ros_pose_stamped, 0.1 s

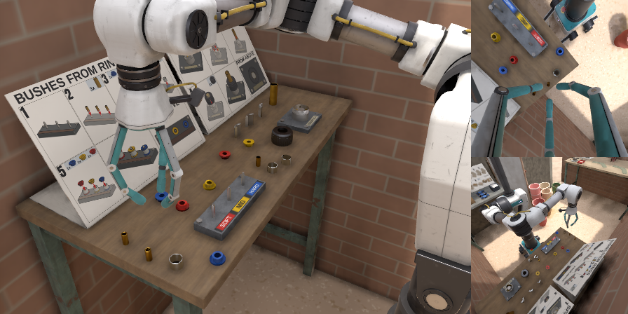R 445 259 150, 0 0 -100, -43 90 0, 34, tips 0 -23 200, 20 12 200, -20 12 199. Base. Camera 15 610 573, 50 -68 -54, -80 -60 0
pose: {position: {x: 0.4445, y: 0.2587, z: 0.1497}, orientation: {x: 0.220, y: -0.975, z: -0.001, w: 0.001}}
gripper: {position: 0.0338}
thumb: {thumb_x: 0.0000, thumb_y: -0.0233, thumb_z: 0.1997}
index: {index_x: 0.0203, index_y: 0.0115, index_z: 0.1996}
middle: {middle_x: -0.0201, middle_y: 0.0116, middle_z: 0.1995}
base: {forward: 0.0000, left: 0.0000, turn_left: 0.000}

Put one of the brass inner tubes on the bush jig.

pose: {position: {x: 0.4545, y: 0.2604, z: 0.1277}, orientation: {x: 0.246, y: -0.969, z: -0.002, w: 0.000}}
gripper: {position: 0.0341}
thumb: {thumb_x: 0.0000, thumb_y: -0.0236, thumb_z: 0.1997}
index: {index_x: 0.0204, index_y: 0.0114, index_z: 0.1998}
middle: {middle_x: -0.0206, middle_y: 0.0113, middle_z: 0.1998}
base: {forward: -0.0001, left: 0.0001, turn_left: 0.000}
